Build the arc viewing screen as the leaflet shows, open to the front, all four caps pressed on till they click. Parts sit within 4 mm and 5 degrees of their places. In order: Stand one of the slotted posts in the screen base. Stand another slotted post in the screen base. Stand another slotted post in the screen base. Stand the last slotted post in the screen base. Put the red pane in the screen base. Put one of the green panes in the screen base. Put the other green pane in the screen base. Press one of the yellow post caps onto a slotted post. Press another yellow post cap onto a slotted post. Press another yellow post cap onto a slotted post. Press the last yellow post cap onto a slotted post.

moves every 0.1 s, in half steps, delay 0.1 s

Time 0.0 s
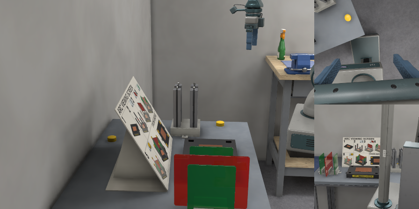C517 R599571680500600499540500592110e675499638

hold
B500500505
B500500518
B500500537
R499500498 B500500553
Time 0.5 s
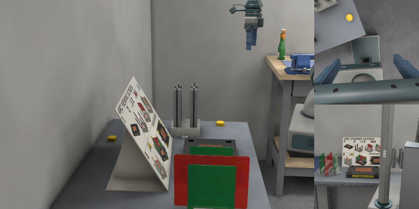C517 R598571678500600499537500593110e675499638

B500500563
B500500565
B500500563
B500500555
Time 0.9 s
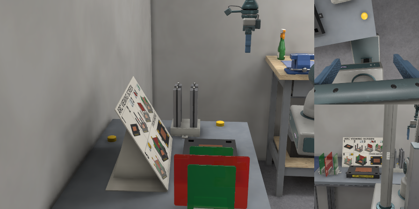C517 R591571662501600500519500598110e674498637

B500500542
B500500524
B503500508
R501500502 B514500499
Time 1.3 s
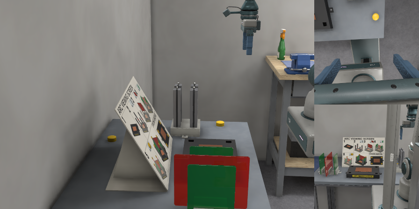C517 R588571652501600500508500600110e674498637

B529500498
B542500499
B545500499
B538500499
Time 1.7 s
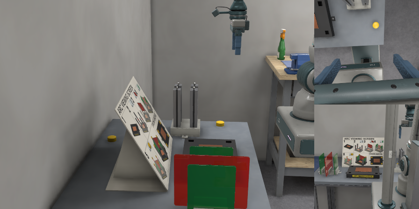C517 R574571654500600500508500600110e663499638

B523500500
hold
hold
hold
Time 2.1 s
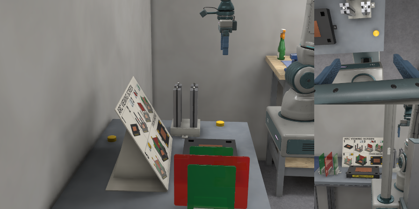C517 R566571655501600500508500600110e652499639

hold
hold
hold
R488508493500500500492
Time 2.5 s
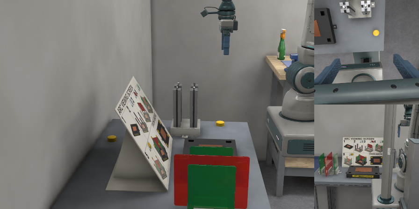C517 R567571655501600500508500600110e652499638

R471520488500502500475
R452532481
R442540478500502500484
R437544477500502500500
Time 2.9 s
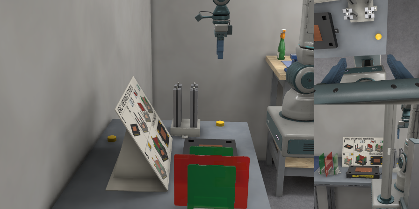C517 R559576652501600500509500600071e646498638

R435544478500504500484
R435544478
R438542479499502503493
R451532484499502503500
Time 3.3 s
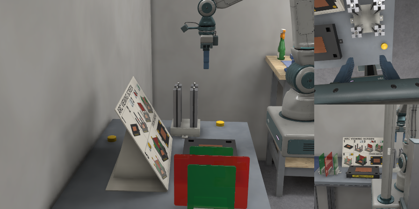C517 R545586647501600500511500599046e630499637

R470522491
R488510496
hold
hold
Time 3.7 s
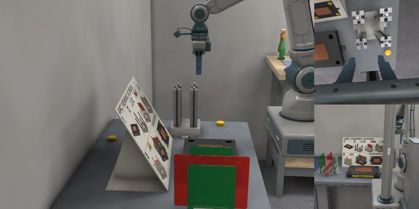C517 R539590645500600500512500599046e622500636

hold
hold
R496510498
R491520494
R485532491
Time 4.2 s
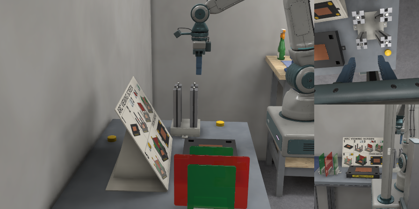C517 R539590645500600500512500599046e621500636

R481542489
R485548491
R489550495
R496550501
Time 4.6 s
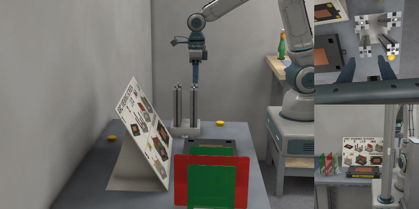C517 R536599643501600500512500599046e615502636

R501552502
R501552502
R500550500
R498538501
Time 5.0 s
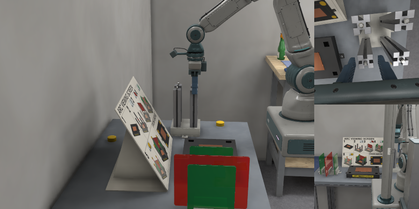C517 R535611643501600500512500599046e609504635

R498524501
R498510501
R500504500
hold
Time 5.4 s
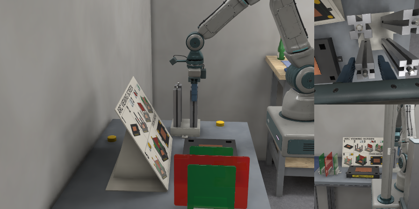C517 R535617643500600500512500599046e605505635

hold
R497498499500500500494
R496498498502500499460
R498500497502500499460
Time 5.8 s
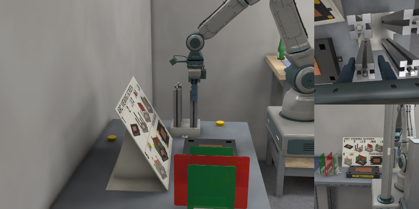C517 R535617643500600500512500599046e605505635

R499500498500500500490
R500500500498500501490
R500500500500500500490
R500500500
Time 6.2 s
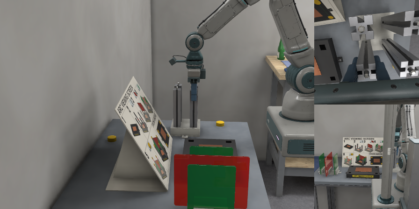C517 R535617642501600500512500599030e605505635

hold
hold
R501486502
R501468502
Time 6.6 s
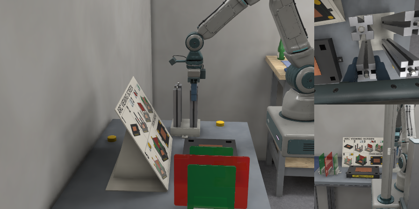C517 R534616642501600500512500599030e605505635

R501446502
R502434499
R498440487
R495456470
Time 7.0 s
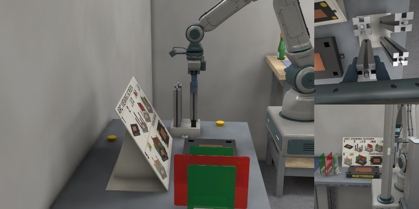C517 R535606642501600500512500599030e611503635

R491478453
R490494442
R492502433
R491500429
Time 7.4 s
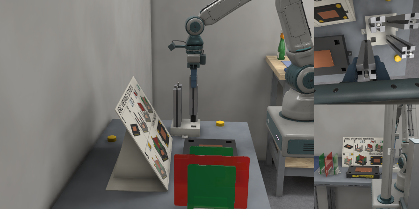C517 R533601633501600500512499599030e612503633

R490498430
R490498430
R490496430
R488492431
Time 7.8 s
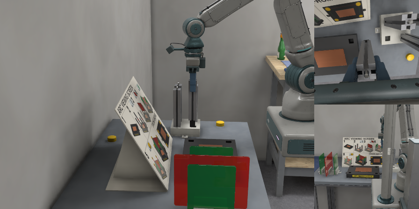C517 R531601618501600501512499599030e609504629

R488498431
R486502432
R490504430
R494504430
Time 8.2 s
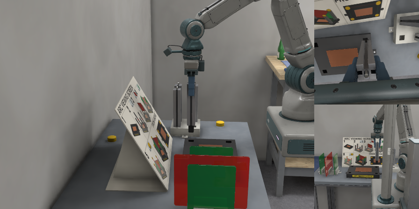C517 R528600603501600501512499599030e605506625

R493502431
R491500432
R491498432
R490498430
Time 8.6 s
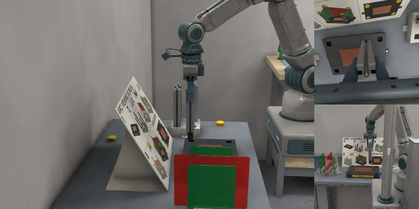C517 R527601587501600500512499599030e601509619

R489498428
R486498428
R487498429498500501500
R493498431
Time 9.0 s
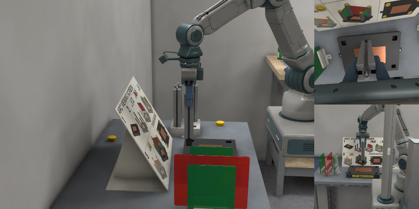C517 R524601572501600501512499599030e596513612

R496498433
R496500436
R494506437
R494512444
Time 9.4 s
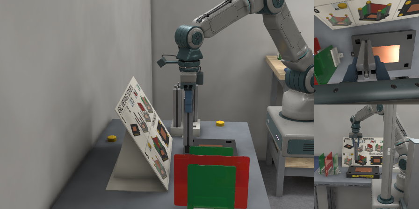C517 R523601557501600500512500599030e592518605

R497518466
R500522493
R502514503
hold
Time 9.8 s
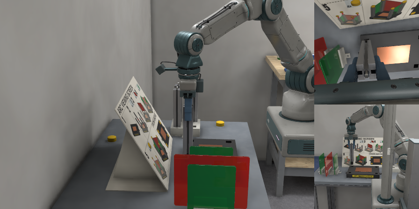C517 R522605549501600500512500599030e589522600

R500498500
hold
hold
R501500502
R503504501
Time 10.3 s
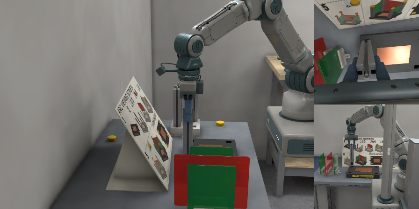C517 R522605549500600500512500599030e589522600

R503508501
R501510502
R500510500
R500510500
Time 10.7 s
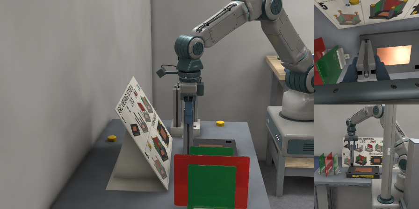C517 R522607549501600500512500599030e589522600

R502510499
R501510502
R501510502
R500510500
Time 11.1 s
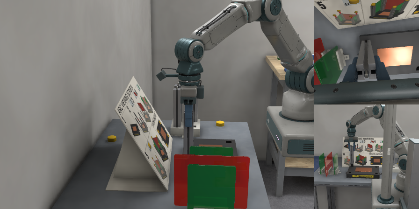C517 R522610549500600500512500599030e589523599

R500510500
R502510499
R503510501
R501510502
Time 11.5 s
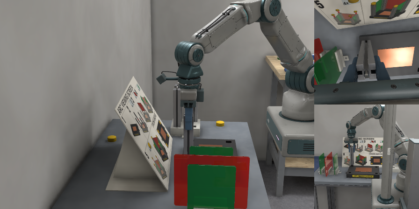C517 R522612549501600500512500599030e588524599

R501508502
R501510502
R501510502
R501508502
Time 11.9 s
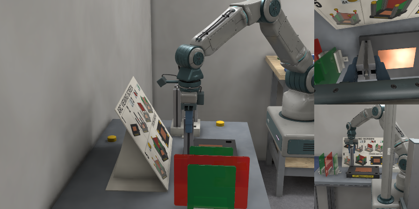C517 R522615549500600500512500599030e588524599

R500508500
R500510500
R500508500
R500508500
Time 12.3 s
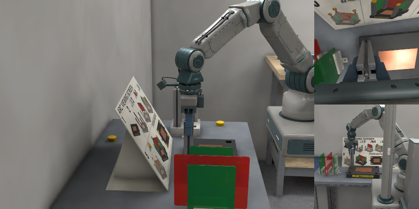C517 R522617549500600500512500599030e587525598

hold
R500500500
hold
hold
hold
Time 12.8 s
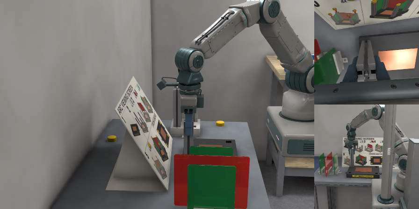C517 R522617549500600500512500599030e587525598

hold
hold
R501500502500500500516
hold
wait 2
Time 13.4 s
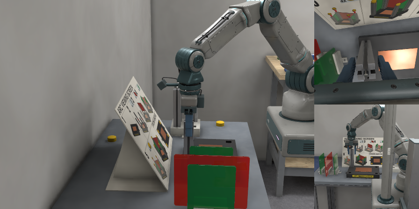C517 R523617549500600500512500599046e588524598

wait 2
R502482499
R503462501
R504438502
R502424506
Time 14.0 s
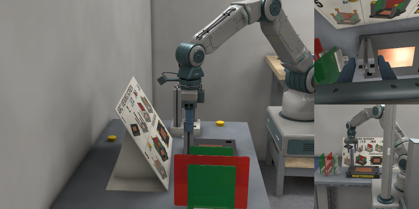C517 R523611549500600500512500599046e589523599

R501424512
R500438522
R504462543
R511486564
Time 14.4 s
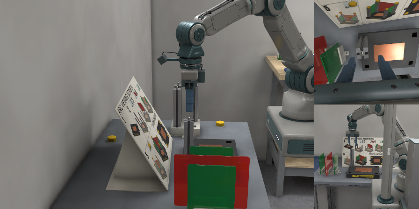C517 R523596553500600500512500599046e592519603

R513498578
R510502580
R509504578
R514504579
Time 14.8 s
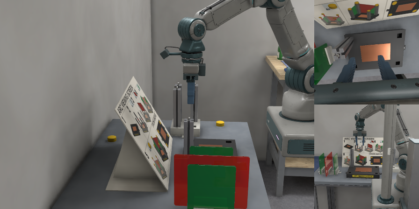C517 R525596569500600500512500599046e598513611

R515500581
R511496582
R509496583
R510496584
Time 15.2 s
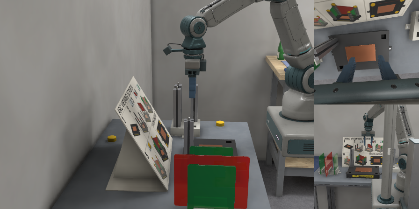C517 R528596587500600500512500599046e603508619

R510496587
R510496587
R510498584
R512500580
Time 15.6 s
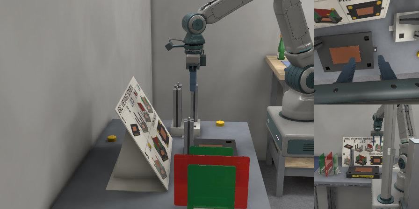C517 R530595606500600500512500599046e609504626

R512500580
R509498583
R507498584
R507500584
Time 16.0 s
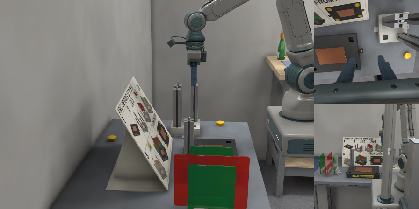C517 R533595624500600499512500599046e613502631

R508502581
R511504579
R512500580
R510498580
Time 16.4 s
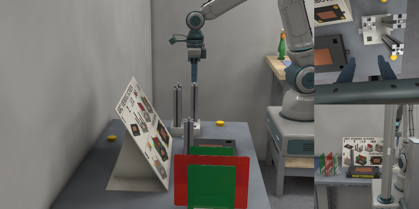C517 R535596641500600500512500599046e615502635

R507502577
R507514569
R506536549
R503558527
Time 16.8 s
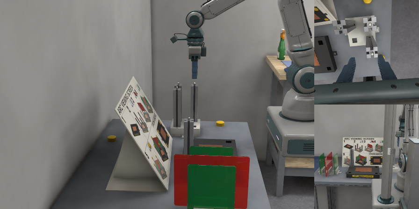C517 R536598657500600500512500599046e615502639

R500572507
R497576499
R499562498
R500540500
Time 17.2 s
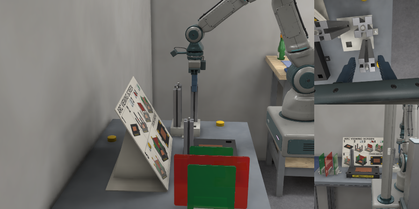C517 R536613659501600500512500599046e608504640

R500518500500500500500
R500506500
hold
hold
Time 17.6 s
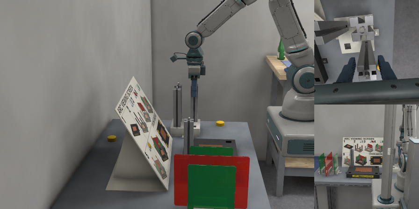C517 R536617659501600500512500599046e605505640

R501500502500500500494
hold
hold
hold
R500500500500500500460
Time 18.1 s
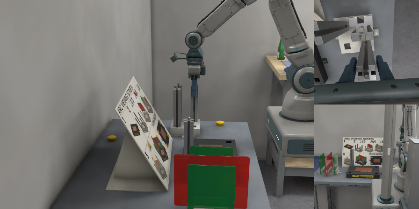C517 R536617659501600500512500599040e605505640

hold
hold
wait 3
R500484500
R502466499
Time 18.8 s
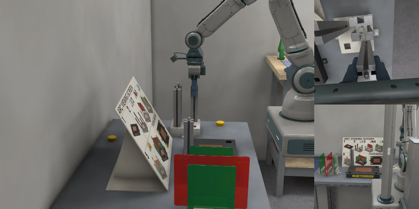C517 R536617659501600500512500599030e605505640

R502446499
R499434496
R502442482
R504458466
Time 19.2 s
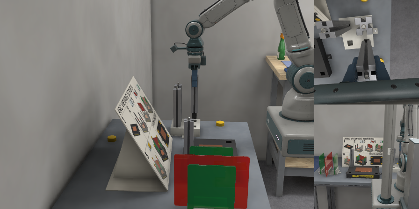C517 R537605658501600500512500599030e610503640

R507480450
R509494437
R513500432
R515500428
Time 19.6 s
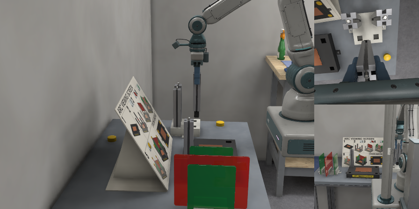C517 R538601647501600500512500599030e615502637

R518500429
R516498430
R515500428
R511502426
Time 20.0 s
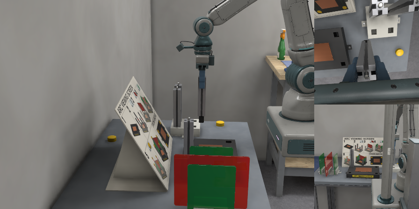C517 R542601631501600500512500599030e619501634

R511500426
R515498428
R515498428
R512498427
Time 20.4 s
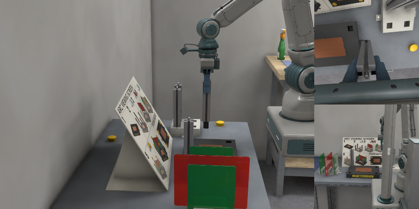C517 R545601615501600500512500599030e620501632

R510498428
R513498429
R514498431
R515500428
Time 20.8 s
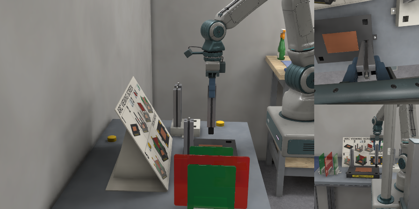C517 R547601599501600500512500599030e619501628

R514502426
R513502425
R512502427
R512500427
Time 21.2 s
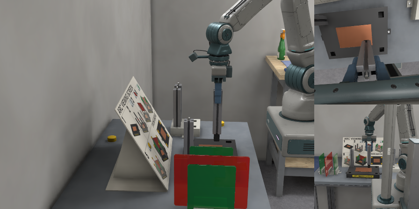C517 R550602583501600500512500599030e617502624

R513498429
R514494426
R514496426
R512498427
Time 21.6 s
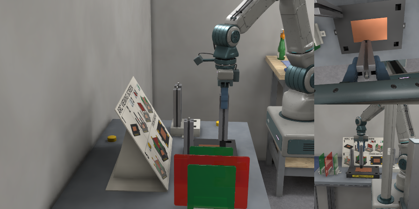C517 R553601567501600500512500599030e614504618

R514502426
R515502428
R513508436
R509514448
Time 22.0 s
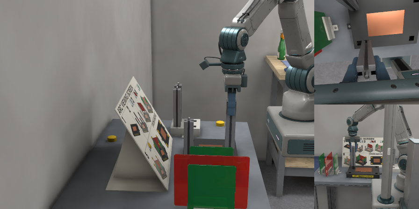C517 R556602551501600500512500599030e610507611

R503520469
R499522488
R499514498
hold
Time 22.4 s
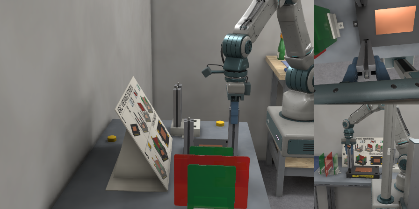C517 R557607545501600500512500599030e607510606

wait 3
R500500500
R500502500
R502504499
R502508499
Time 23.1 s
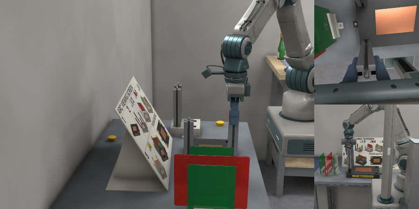C517 R557607545501600500512500599030e607510606

R503510498
R502510499
R503508501
R503508501
